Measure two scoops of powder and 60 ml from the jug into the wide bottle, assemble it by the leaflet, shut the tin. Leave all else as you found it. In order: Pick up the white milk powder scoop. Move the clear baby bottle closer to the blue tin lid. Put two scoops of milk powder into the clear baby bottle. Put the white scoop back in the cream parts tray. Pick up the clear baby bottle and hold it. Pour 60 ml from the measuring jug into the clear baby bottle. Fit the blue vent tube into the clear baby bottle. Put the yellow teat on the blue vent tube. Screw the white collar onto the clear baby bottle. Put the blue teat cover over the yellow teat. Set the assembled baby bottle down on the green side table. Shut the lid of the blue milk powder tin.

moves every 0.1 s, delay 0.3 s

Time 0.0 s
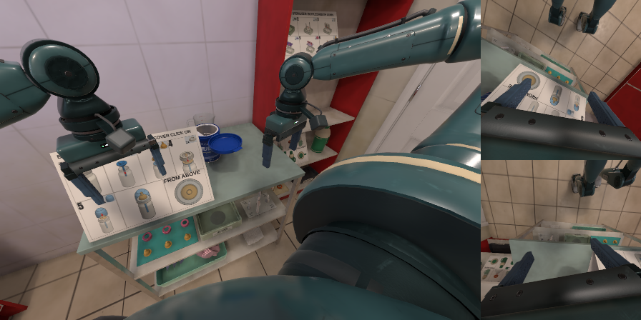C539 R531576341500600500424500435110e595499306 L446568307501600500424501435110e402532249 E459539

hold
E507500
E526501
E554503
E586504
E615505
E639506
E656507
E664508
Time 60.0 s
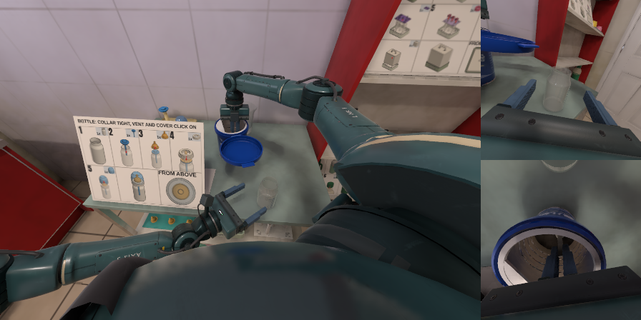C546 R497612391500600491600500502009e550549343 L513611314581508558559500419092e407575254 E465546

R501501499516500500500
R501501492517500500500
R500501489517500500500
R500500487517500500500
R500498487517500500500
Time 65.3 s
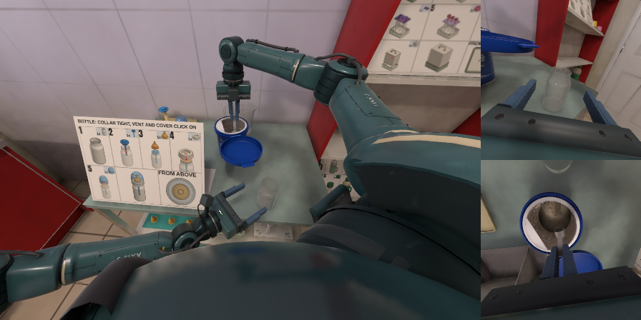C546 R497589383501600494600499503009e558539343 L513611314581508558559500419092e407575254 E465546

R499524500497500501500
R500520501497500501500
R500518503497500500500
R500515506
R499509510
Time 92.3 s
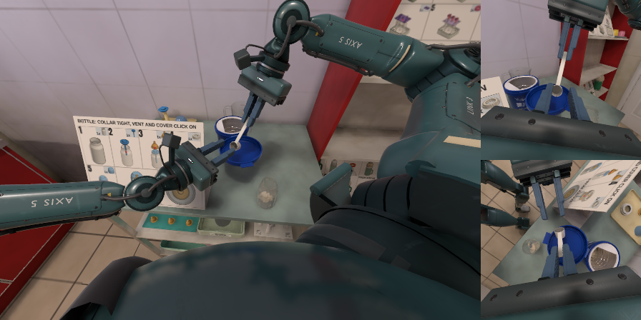C546 R508565342468594492428481567009e596530325 L494574330568511573571518432030e398536257 E465546

L515501519
L513501516
L510501511
L505501506
hold
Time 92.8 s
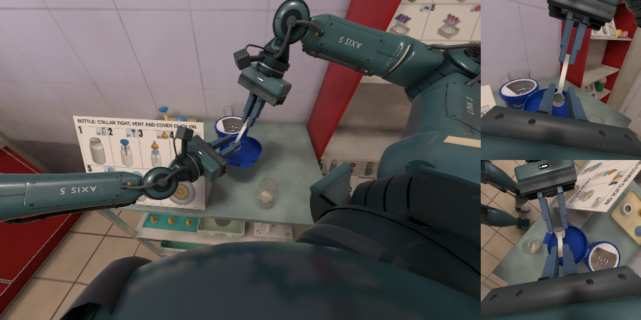C546 R508565342468594492428481567009e596530325 L499574337567510574571519432023e404538262 E465546

hold
L500500500500500500492
hold
hold
L500500500500500500494
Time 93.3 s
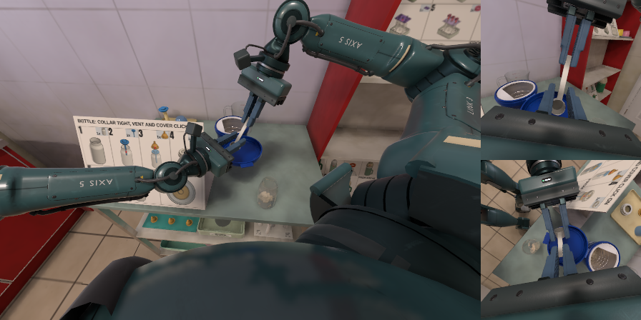C546 R508565342468594492428481567009e596530325 L502575340567510574571519432023e407539264 E465546

hold
L500500500500500500496
hold
L499500500500499500497
L499500500500499500497
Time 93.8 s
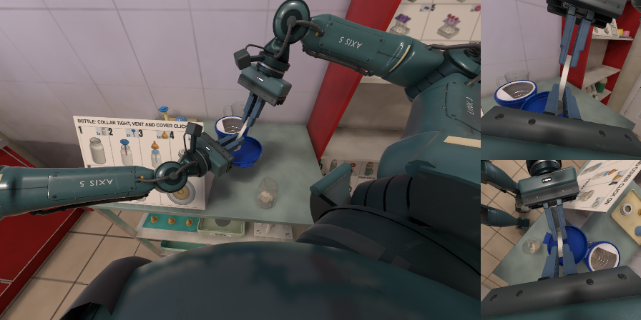C546 R508565342468594492428481567009e596530325 L502575340567510573571519432009e407539264 E465546

L500500500500500500497
hold
L500500500500500500497
L500500500500500500497
L499500500500500500497
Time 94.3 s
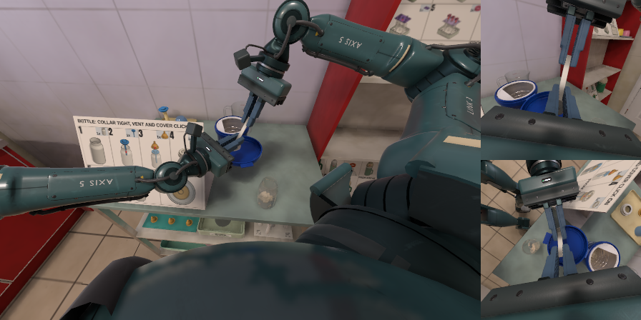C546 R507565342468594492428481567009e596530325 L502575340567510574571519433009e407538264 E465546

L499500500500500499497
L500500500500499499497
L500499500500499500497
L500499500500500500500
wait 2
R500500500500500500519 L499500500
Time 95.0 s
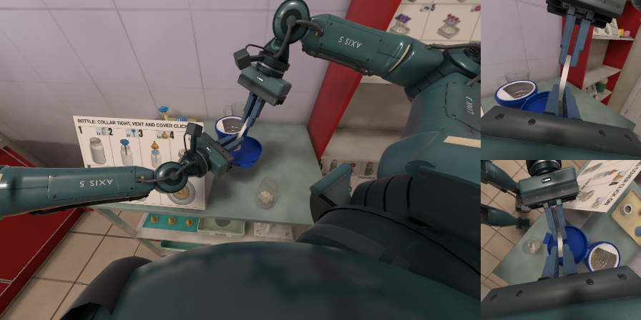C546 R507565342468594492428481566009e596530325 L502575340567510574571519433009e407538264 E465546

hold
L500500500
L500500500500500500497
R501498501 L500500500500500500497
R505488501 L500500500500500500497
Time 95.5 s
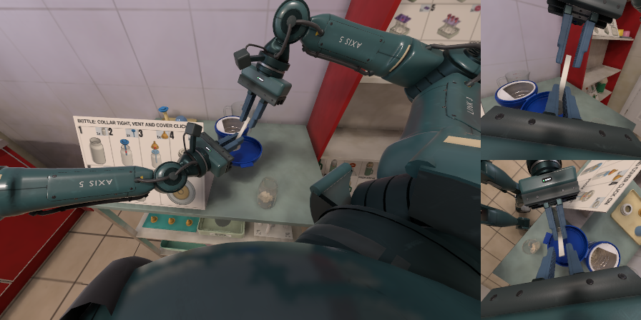C546 R508565342468594492428481567026e596530325 L502575340567510574572519433009e407539264 E465546

R510479501499499501540 L500500500500500500497
R518488500491498505540 L501500500500500500497
R525505498482497509540 L501500500500500500497
R530523496475497512540 L501501500500500500497
R531533493472497514540 L500500500500500500497
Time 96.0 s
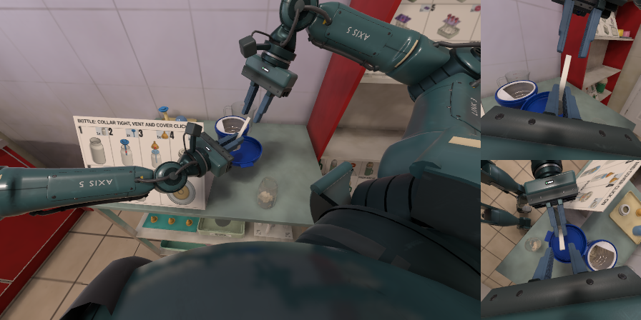C546 R510559342466594490427481566034e597530325 L502575340567510574572519433009e407539264 E465546

R530537491472498515535 L499500500500500500497
R530537491473498516500 L499500500500500500497
R530538492474499516500 L500500500500500500497
R528539492476499516500 L500500500500500500497
R523541493479499515500 L500500500500500500497
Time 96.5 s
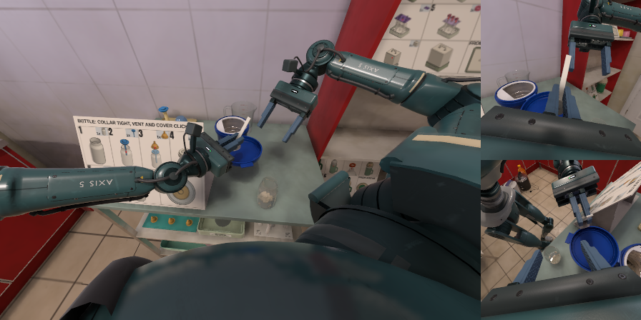C546 R526574338448568448427496568079e607540314 L502575340567510574572519433009e407539264 E465546

R517545495482499515500 L500500500500500500497
R508548497486499513500 L500500501500500500497
R501548499489499511500 L500500501500500500497
R495542500493498509500 L500500500500500500497
R493533500496499507500 L500500499500500500497
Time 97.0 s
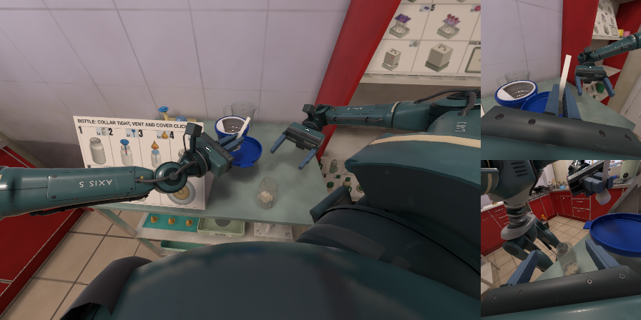C546 R538593335435528429427502568092e607543315 L502575340567510574572519433009e407539264 E465546

R495519500 L500500499500500500497
L500500500500500500497
L500500500500500500497
L500500500500500500497
L500500500500500500497
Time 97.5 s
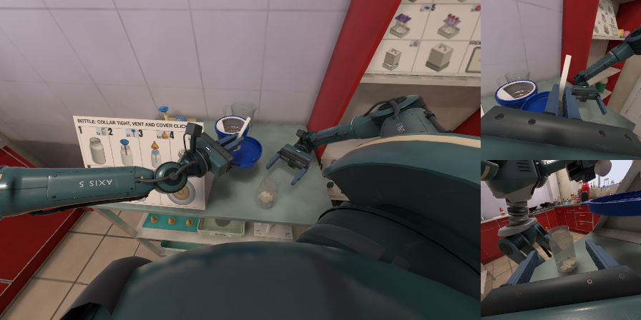C546 R537612334433508426426500567092e593552328 L502575340567510574572519433009e407539264 E465546

L500500500500500500497
R497502496500500500489 L500500500500500500497
R492507491 L500500500500500500497
R488512485 L500500500500500500497
R484515481 L500500500500500500497
R482514479 L500500500500500500497
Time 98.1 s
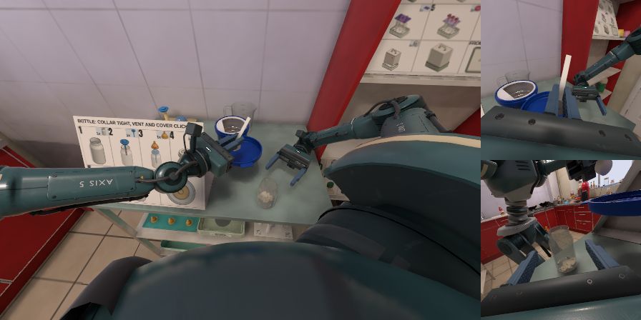C546 R536612334433509426426500567091e593552328 L502575340567510574572519433009e407539264 E465546

R483510480 L500500500500500500497
R484507482 L500500500500500500497
R485505484 L500500500500500500497
R487503486 L500500500500500500497
R490502488499500500500 L500500500500500500497
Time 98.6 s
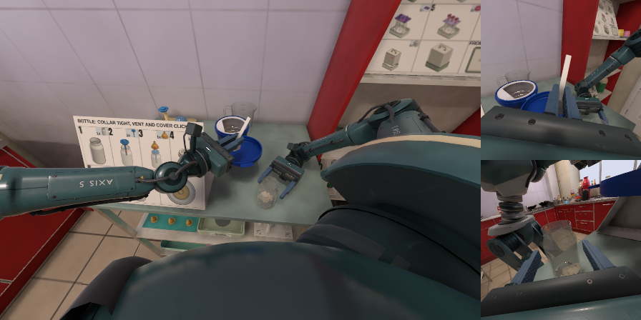C546 R527619323434509426425500567081e592554328 L502575340567510574572519433009e407539264 E465546

R493502492 L500500500500500500497
L500500500500500500497
L500500500500500500497
R500499500500500500460 L500500500500500500497
R500500500500500500460 L500500500500500500497
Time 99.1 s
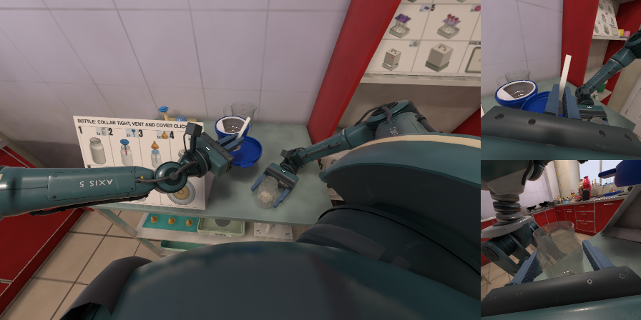C546 R522621317434508426426500567081e591555328 L502575340567510574572519433009e407539264 E465546

R500500500500500500460 L500500500500500500497
R501500500500500500460 L500500500500500500497
R501500500500500500490 L500500500500500500497
R500500500500500500490 L500500500500500500497
R500500500500500500490 L500500500500500500497
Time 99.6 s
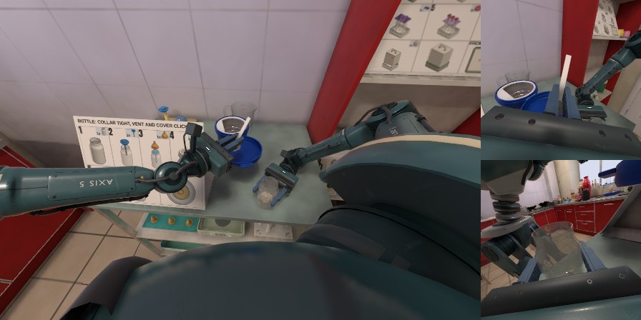C546 R522621317434508426426500567064e591555328 L502575340567510574572519433009e407539264 E465546

L500500500500500500497
L500500500500500500497
L500500500500500500497
L500500500500500500497
L500500500500500500497
L500500500500500500497
L500500500500500500497
L500500500500500500497
L500500500500500500497
R500499500 L498500499500500500497
R500494500 L489500492498501499497
R499488500 L478500483496502497497
R499481500 L466500474494503496497e464508469
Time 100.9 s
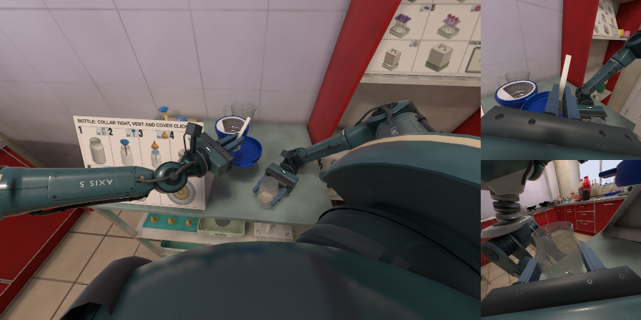C546 R522621317433508426426500567064e591555328 L502575340567510574572519433009e407539264 E465546

R500478499 L460501468493504496497e458512457
R500480500 L458501465493505495497e459525448
R500484500500500500500 L460502464493506495500e463539440
R500491500 L460503463492507496500e472555432
L460506461492507498497e483560429
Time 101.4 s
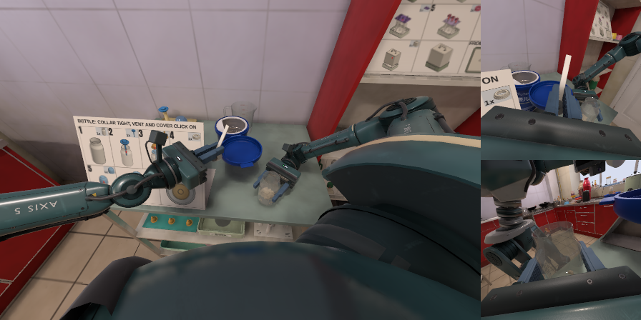C546 R522614317433509426426500567064e595551326 L489575330570513570570510429009e393542251 E465546

L461506459494508499497e492547434
R500500500 L462507458495509499500e496528440
L465507456495510500497e497512447
L466507456495510501497e497500452
L467509455496510503497e498492456
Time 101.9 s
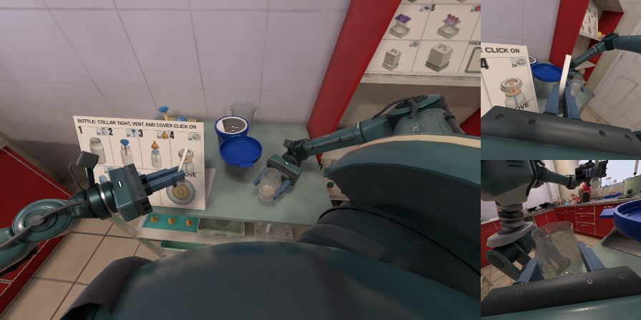C546 R522609317433509426426500567064e598550324 L466578308579518558560495420009e380565218 E465546

L468509454497511504497
L469510453497511505500
L469512453497511507500
L469512453498510509500
L469512453498510510500
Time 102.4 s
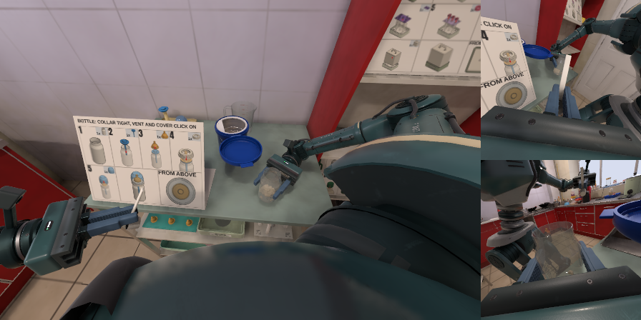C546 R522609317433509426426500567064e598550324 L448582284587526542545491411009e379564192 E465546

L470514452499510511500
L470515452499510513500
L469515451499510514500
L469515451499510515500
L469515452499509517500
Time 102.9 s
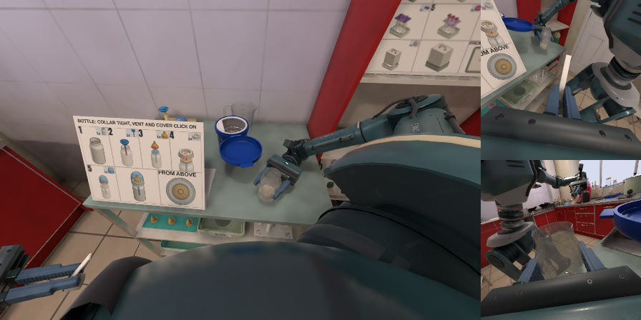C546 R522609317433509426426500567064e598550324 L432589258587543525530495405009e381553173 E465546

L469515453499508518500
L468516452499508519500
L467516451499507520500e522473475
L467514452499507520500
L466514453499506520497
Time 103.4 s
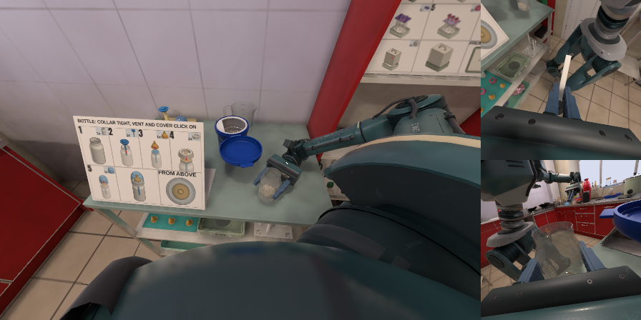C546 R522609317433509426426500567064e598550324 L416596233573567512516500401009e388539158 E465546

L465514454499506521500
L464513454499506521497
L464512454498505521497
L464511456498504521497e527482485
L469509462499504518497
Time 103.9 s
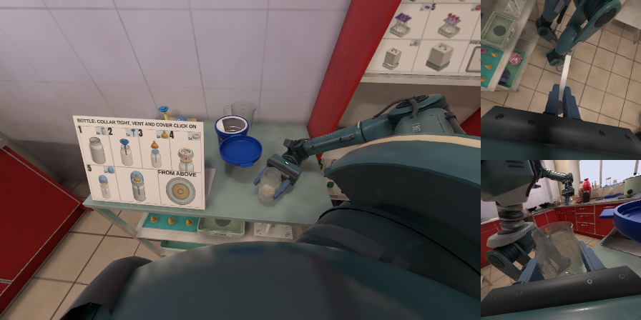C546 R522609317433509426426500567064e598550324 L398603208545589504503502400009e401524146 E465546

L476507471499503514497
L487504484499502508500
L495501495
L499500499500500501500
L500500500
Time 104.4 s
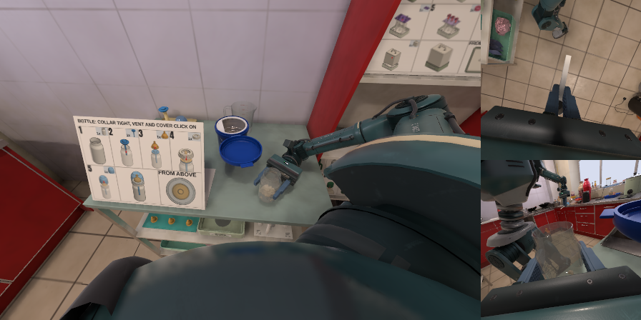C546 R522609317433509426426500567064e598550324 L382608188515599500496500400009e413515139 E465546

hold
E501500
E514500
E538498
E570497
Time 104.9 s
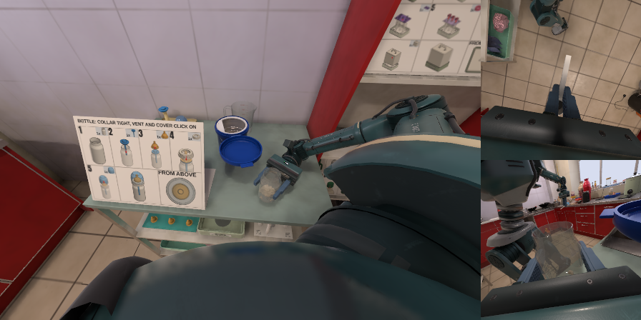C546 R522609317433509426426500567064e598550324 L382608188514599499495500400009e414514139 E466546

E601495
E628494
E648493
E660492
R500500500500500499500 E661492
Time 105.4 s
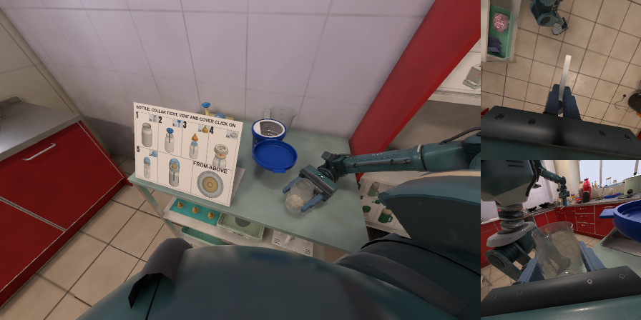C545 R547610307414509449449500586064e622550291 L375609226513599495466500406009e391515169 E483545

E653492
E635493
E610495
E578497
hold
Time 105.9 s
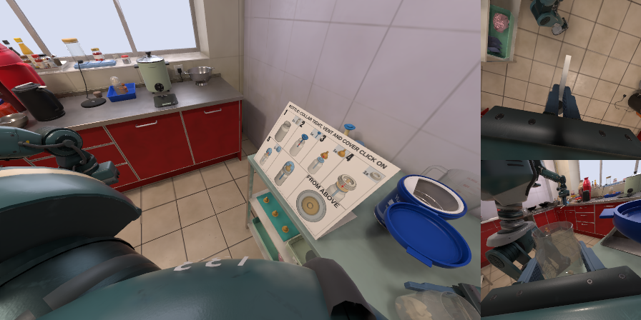C543 R590611249405509528529500596064e629551183 L414609320505599487408500461009e383516270 E530543

hold
hold
hold
hold
hold
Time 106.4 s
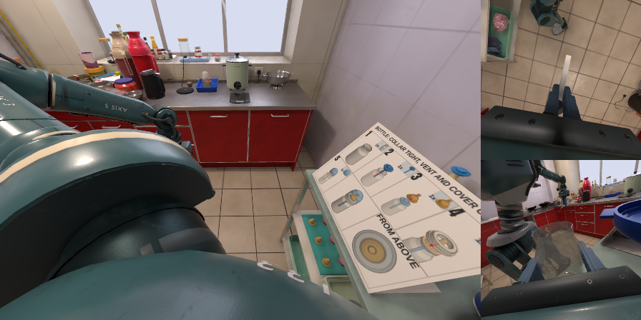C542 R592611218420509559559500581064e606551143 L449610345501599486400500494009e404516308 E550542

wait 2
B501503496
B502507490
B503511484
B504515479
B505519473
B506523467
B507526462
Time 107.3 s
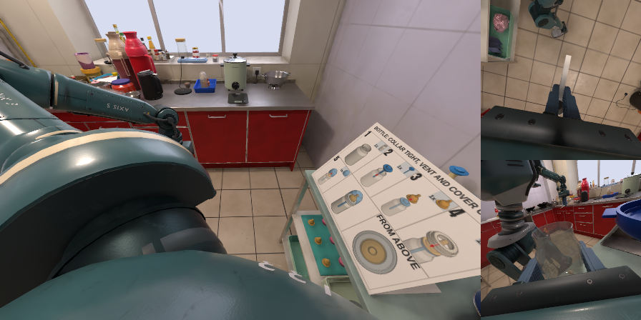C542 R592611218420509559559500581064e606551143 L450610345501599486400500495009e404516308 E550542

B508529458
B509532455
B510534451
B511536449
B511537446
